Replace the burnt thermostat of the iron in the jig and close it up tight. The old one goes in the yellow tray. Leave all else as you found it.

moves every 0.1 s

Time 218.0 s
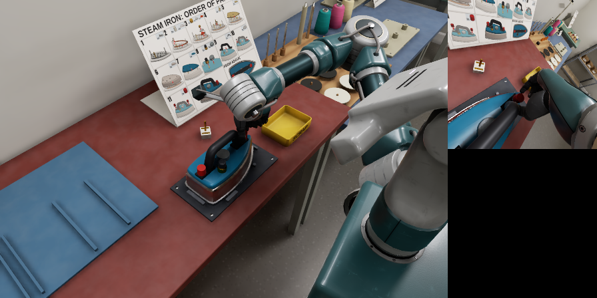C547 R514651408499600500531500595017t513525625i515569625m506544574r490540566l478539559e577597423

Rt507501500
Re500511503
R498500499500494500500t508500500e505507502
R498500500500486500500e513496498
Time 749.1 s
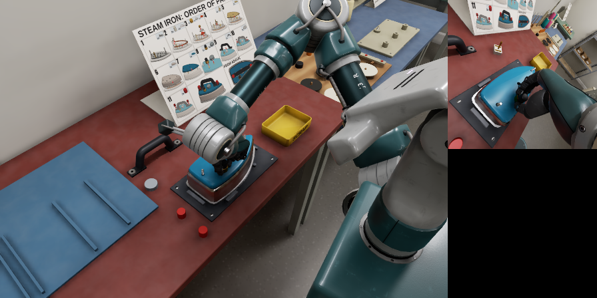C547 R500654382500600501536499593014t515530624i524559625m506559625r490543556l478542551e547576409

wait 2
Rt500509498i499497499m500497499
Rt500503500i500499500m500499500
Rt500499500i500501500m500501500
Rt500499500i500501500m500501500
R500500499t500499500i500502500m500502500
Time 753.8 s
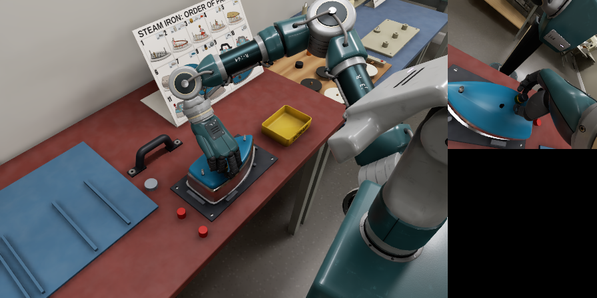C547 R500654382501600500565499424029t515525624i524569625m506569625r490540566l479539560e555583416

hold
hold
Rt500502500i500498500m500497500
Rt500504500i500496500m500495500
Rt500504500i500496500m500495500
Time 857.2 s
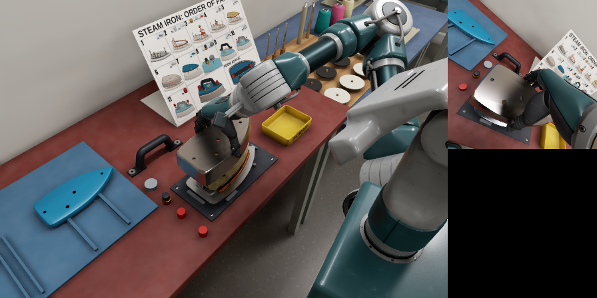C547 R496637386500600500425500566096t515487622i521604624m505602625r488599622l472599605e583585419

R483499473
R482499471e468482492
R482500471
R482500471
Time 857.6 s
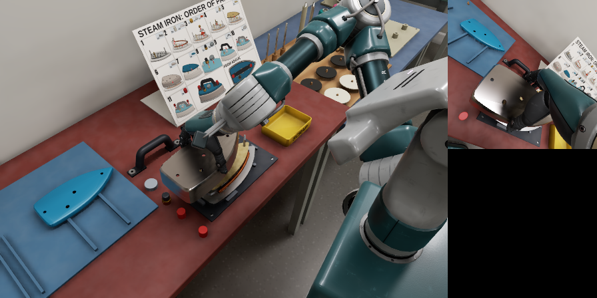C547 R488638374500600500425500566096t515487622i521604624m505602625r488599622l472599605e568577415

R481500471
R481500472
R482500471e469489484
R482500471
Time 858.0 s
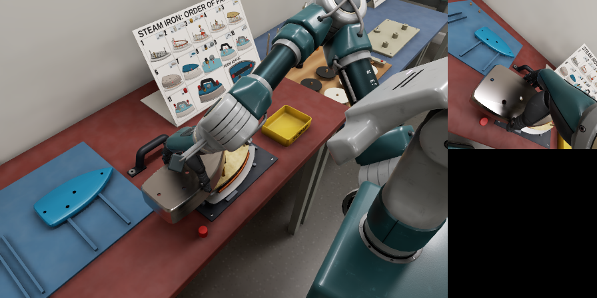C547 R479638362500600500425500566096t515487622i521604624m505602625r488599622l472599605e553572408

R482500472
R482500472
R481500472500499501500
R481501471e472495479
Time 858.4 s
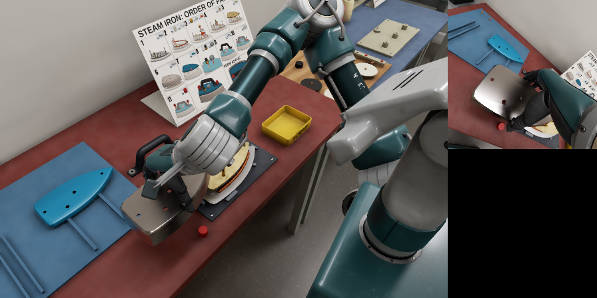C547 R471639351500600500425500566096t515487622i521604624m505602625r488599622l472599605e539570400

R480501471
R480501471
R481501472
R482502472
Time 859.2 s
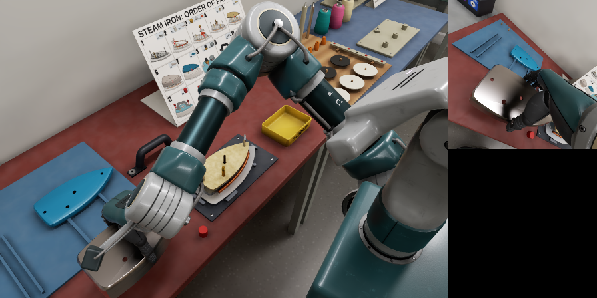C547 R455645328500600500425500566096t515487622i521604624m505602625r488599622l472599605e517571380

R492527486
R495528490e482524496
R497527494e482532504
R498524497e486532507
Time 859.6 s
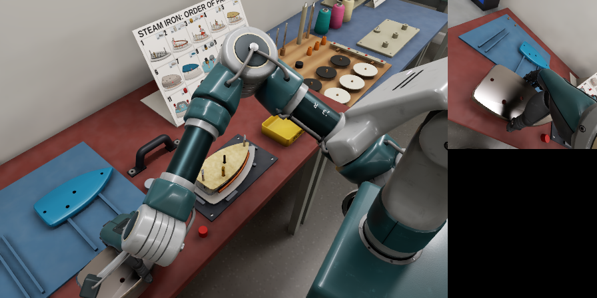C547 R453658325500600500425500566096t515487622i521604624m505602625r488599622l472599605e509580377

R500520499e489529507
R501515499e492526507
R501510499
R501506499e497513504
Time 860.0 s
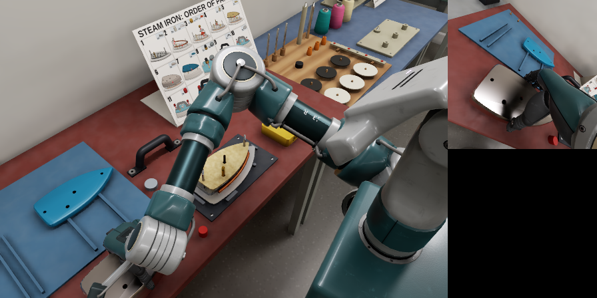C547 R453664325500600500425500566096t515487622i521604624m505602625r488599622l472599605e506590379

R501502499
hold
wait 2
R501500500
R501501500
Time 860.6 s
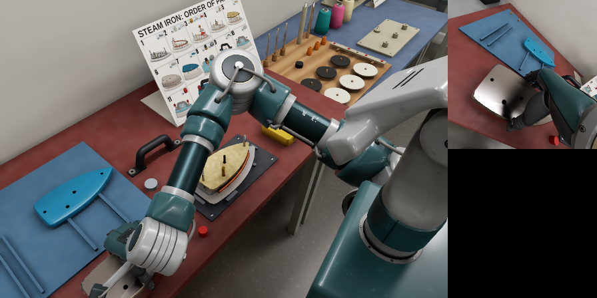C547 R453664325500600500425500566096t515487622i521604624m505602625r488599622l472599605e505592380

R501501500
R501501499
R501502499
hold
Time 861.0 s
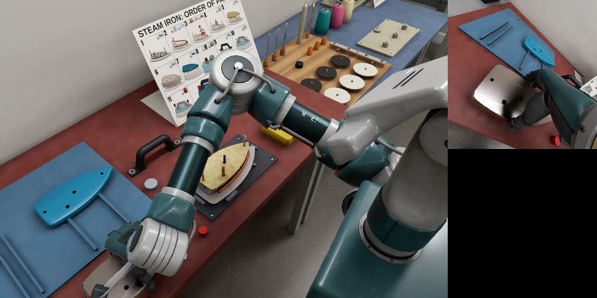C547 R453666325500600500425500566096t515487622i521604624m505602625r488599622l472599605e505593380

R501501500
R501501500
R501502500
R501499499
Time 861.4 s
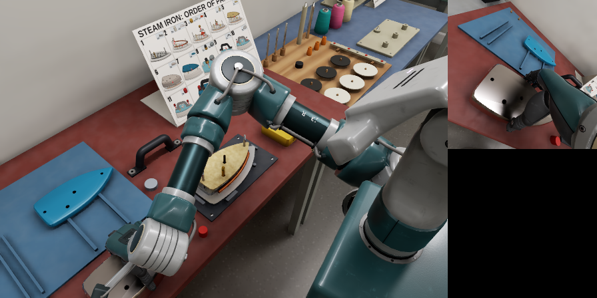C547 R453666325500600500425500566096t515487622i521604624m505602625r488599622l472599605e505593381

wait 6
R500500499
hold
R500501499
hold
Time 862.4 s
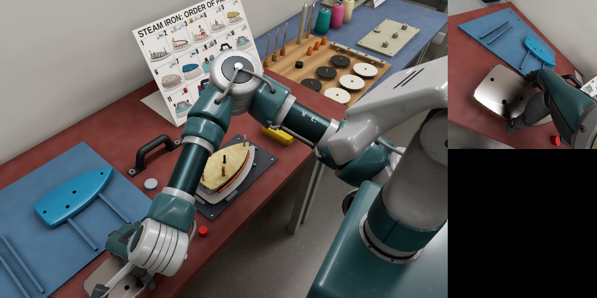C547 R453666325500600500425500566096t515487622i521604624m505602625r488599622l472599605e505593380

R501501499
hold
hold
R500499499500500500500
hold
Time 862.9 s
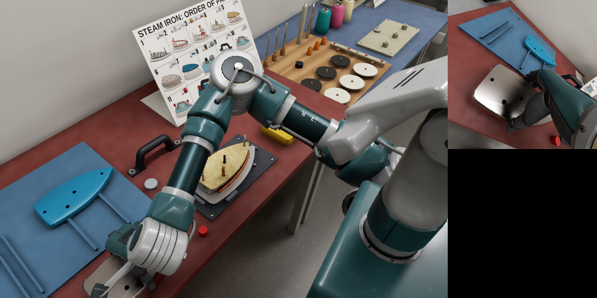C547 R453666325500600499425501566096t515487622i521604624m505602625r488599622l472599605e505593381

hold
R501499499
R501500499t498511502i499491502m500493500r501496501
Rt499503501i500497501m500498500r500499500
Rt500499500i500501500m500501500r500501500
Rt500499500i500501500m500501500r500501500l500501499
Ri500502500m500502500r500502500l500502499
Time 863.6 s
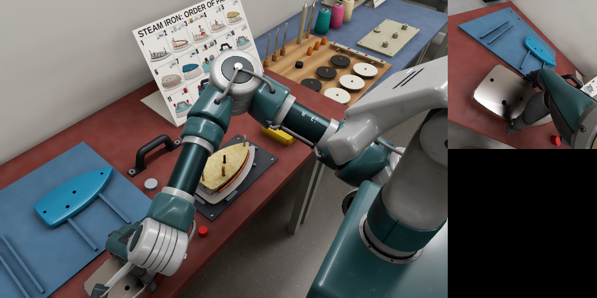C547 R453666325500600499425501566096t515484622i521606624m505603625r488600622l472599605e505593381

Rt500499500i500502500m500503500r500503500l500503499
Rt500497498i500505498m500506498r500508499l500506496
Rt500493495i500507495m500511495r500513495l500510493
Rt500493495i500511493m500511494r500512494l500511493
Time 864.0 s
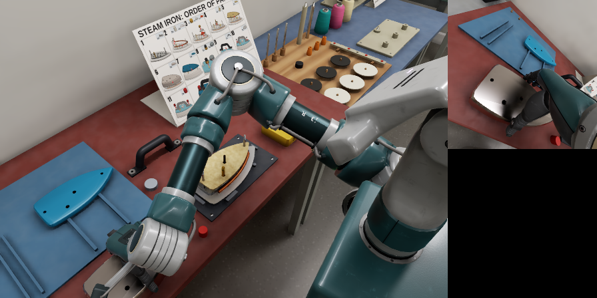C547 R453666325500600500425500566096t515480619i521611622m505610623r488609620l473604603e505593381

Rt500496498i500506496r500508495
Rm500502499l499506495
Ri500499500
Rt500501499i500499500
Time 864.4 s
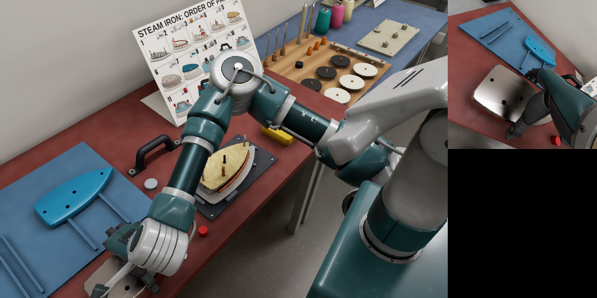C547 R453666325500600500425500566096t515476618i521616618m505616620r488617615l472611598e505593381

hold
Rt500501500
hold
hold
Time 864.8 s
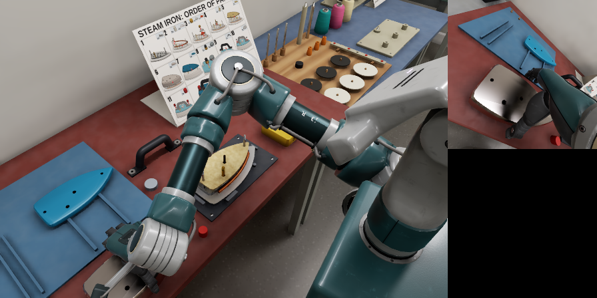C547 R453666325500600500425500566096t515478618i521616618m505616620r488617615l473611598e505593381

hold
R501495499t500503502i500497502m499496502r500498502l499494504
R501489499t500505503i500492505m499495503r500492505
R500481500501501500500i500490506m500495503r500490506
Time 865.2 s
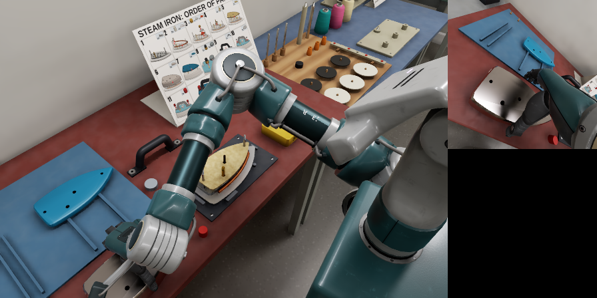C547 R453663325500600500425500566096t515481620i521611621m504612622r488612619l472603603e506592381

R500474500t500506503i500495503m500495503r500495503
R500466500t500505503i500496502m500495503r500497502
R503463502m500499500
R509468511t500507502i500497501m500498500
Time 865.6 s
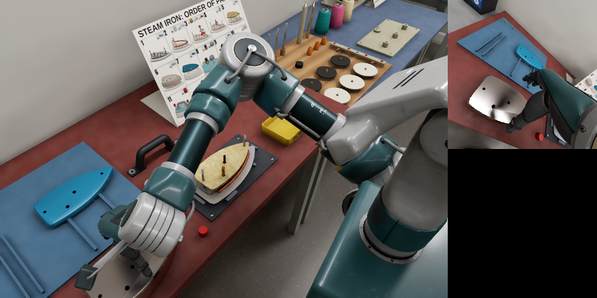C547 R454648326500600500425500566096t515487623i521605624m504608624r488607622l472602604e509585381

R516476521t500502501i500501500m500499501
R521486529
R523494532
R523498532
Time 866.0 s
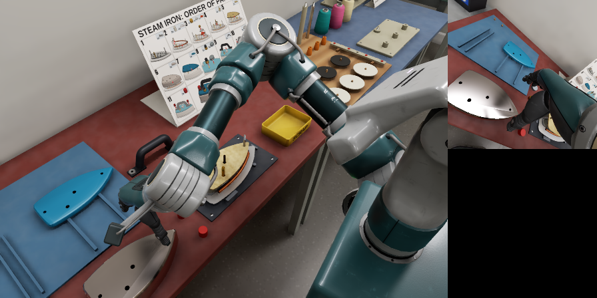C547 R463643339500600500425500566096t515488623i521605625m504607626r488607622l472602604e519581393

R523498531
R523499532
R523500533
R523499532
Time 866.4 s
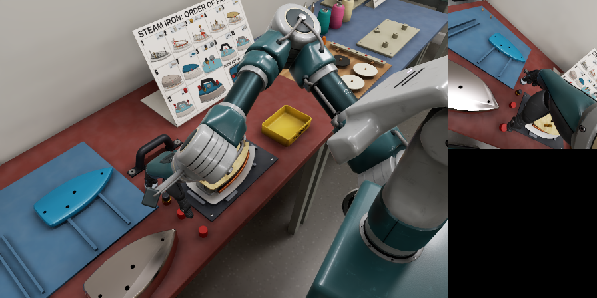C547 R473643354500600500425500566096t515488623i521605625m504607626r488607622l472602604e533583405

R523498531
R523497531
R523498532
R523499532e544508518
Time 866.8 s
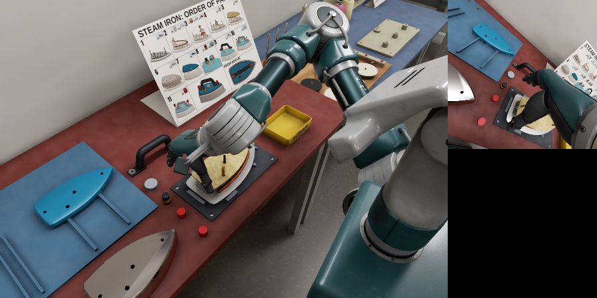C547 R483642368500600500425500566096t515488623i521605625m504607626r488607622l472602604e550586416

R523499531
R523499531
R522500531
R522499531
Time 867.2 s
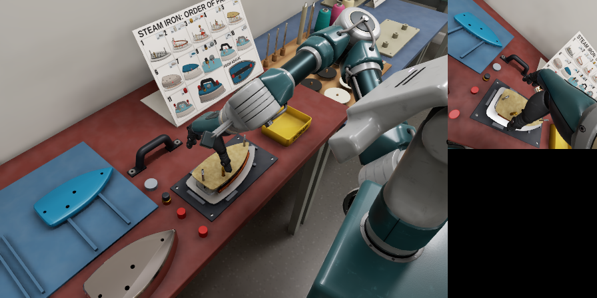C547 R493642382500600500425500566096t515488623i521605625m504607626r488607622l472602604e570591422

R523499530
R519505524
R512511516
R506513508
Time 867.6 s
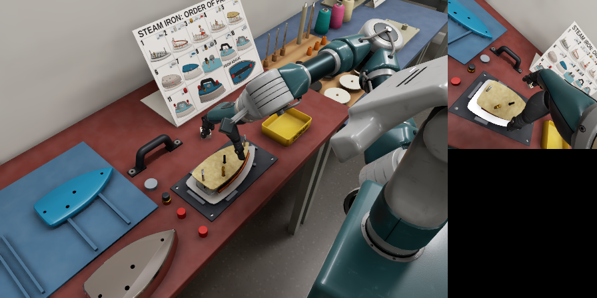C547 R500645392500600500425500566096t515488623i521605625m504607626r488607622l472602604e586599424

R502512502
R500507499
hold
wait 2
R501500499t500501501i500498501m500499500r500498500l500502499
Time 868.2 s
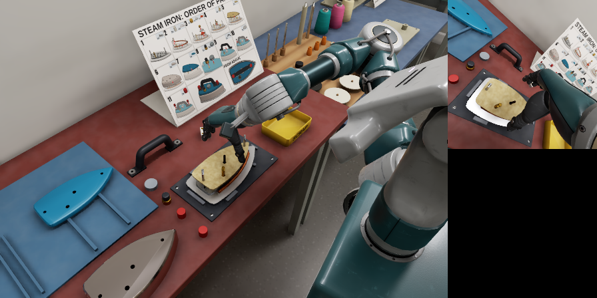C547 R500648392500600500425500566096t515488623i521604625m504607626r488607622l472602604e586601424

R500502499t500509502i500495502m500497500
R500504499t500502501i500499501m500499500
R500505498t500499500i500502500m500499500
R500505498500501500500e502499500
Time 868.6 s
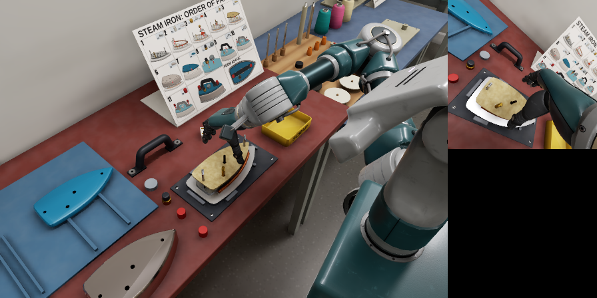C547 R500650392500600500425500567096t515491624i521604625m504605626r488605622l472604603e586601424

R500505498
R501505498
R501506499
R500505499
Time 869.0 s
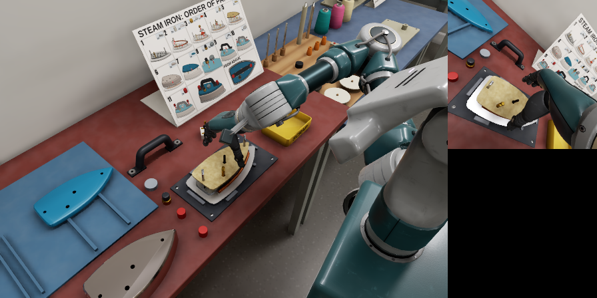C547 R500652393500600500426500567096t515489623i521603625m504605626r488605622l472604603e586601424

R500505499
R500505498
R500505499
R500505499
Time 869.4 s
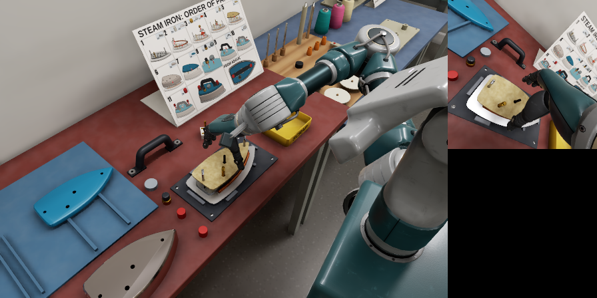C547 R500655393500600500426500567096t515489623i521603625m504605626r488605622l472604603e586602424

R500506499
R500506498
R500505498
R500505498
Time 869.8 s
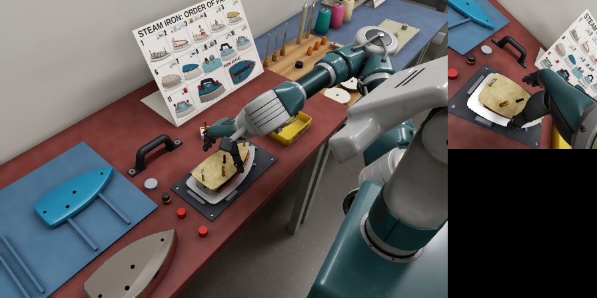C547 R500657392500600500426500567096t515489623i521603625m504605626r488605622l472604603e586603424

R501505499
R500505499
R500505499
R500505498
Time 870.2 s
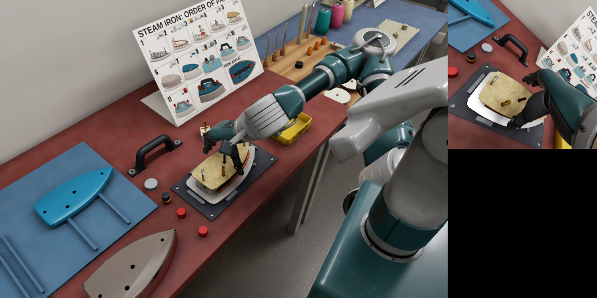C547 R500660392500600500426500567096t515489623i521603625m504605626r488605622l472604603e585604425

R500505499
R500505499
R500505499
R500504499
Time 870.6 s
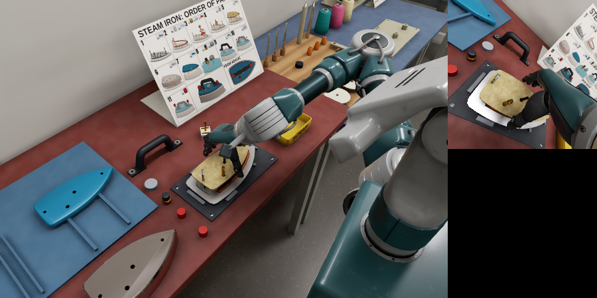C547 R500662392500600500426500567096t515489623i521603625m504605626r488605622l472604603e585605425

hold
R500500499
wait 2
Rt500503501i500498500m500497500r500498500l500498501
Rt500505501i500497500m500496500r500496500l500496502
Rt500505501i500498500m500496500r500496500l500498501
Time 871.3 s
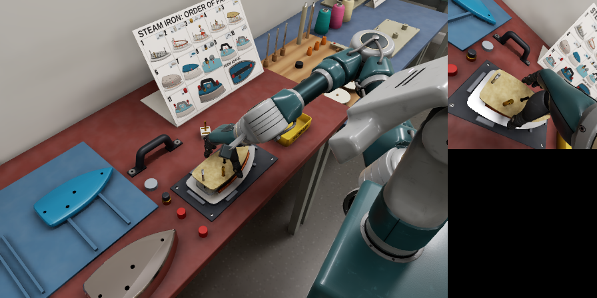C547 R499662393500600500426500567093t515492624i521598627m504602626r488603622l473601604e585606425

Rt500505500m500496500r500496500l499501500
Rt500503500m500496500r500496500
Rt500499500i501508498m500496500r500496500
Rm500496500r500496500l500496502
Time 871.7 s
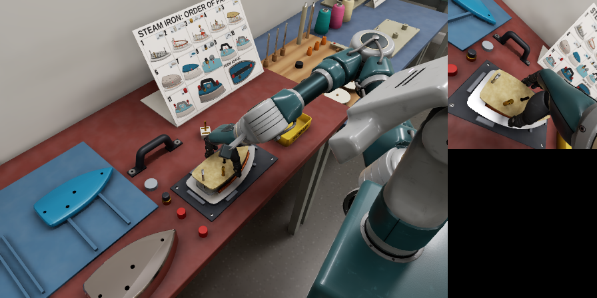C547 R499662393500600500426500567087t515495624i521597627m504597626r488597622l472601604e585606425

Rm500495500r500496500l500496502
Ri500502499m500495500r500496500l500495502
Rm500495500r500496500l500495502
Rm500495500r500496500l500495502
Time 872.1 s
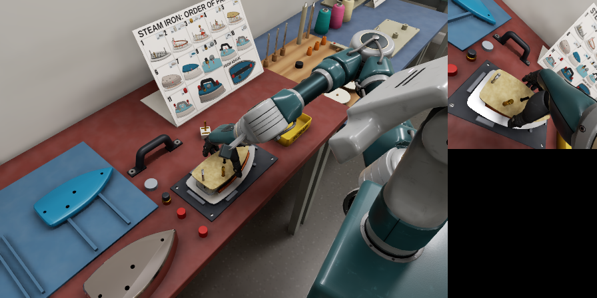C547 R499662393500600500426500567089t515493624i521603625m504591626r488592622l473592608e585606425

Ri500499500m500500499r500499500l500496501
Rt500506501i500495501m500499499l500502499
Rt500511502i500493502m500498500
Rt500514502i500492502m500496500
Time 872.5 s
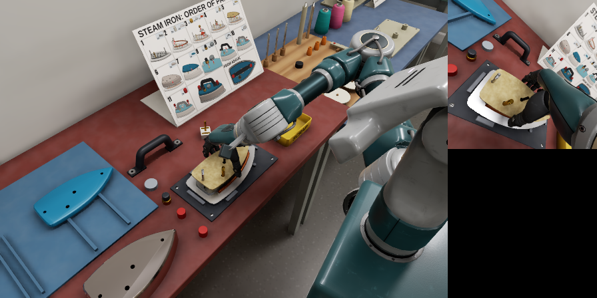C547 R499662393500600500426500567084t515496625i521599626m504592625r488591622l474588609e585606425

Rt500511501m500495500
Rm500493500r500499500
Rt501511502i500497501m500492500
R500499499t501512502i500496501
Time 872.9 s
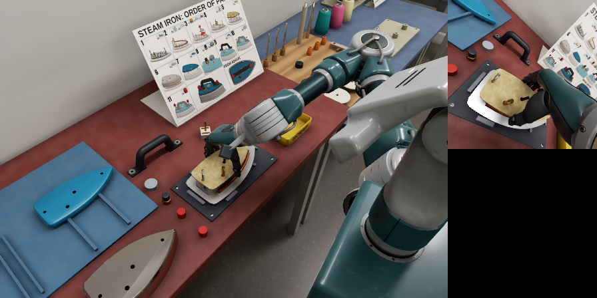C547 R499662393500600500426500567081t515497625i521595627m504591625r488590622l474589609e585606425

Rt501513501l499503499
R501499498
hold
hold
hold
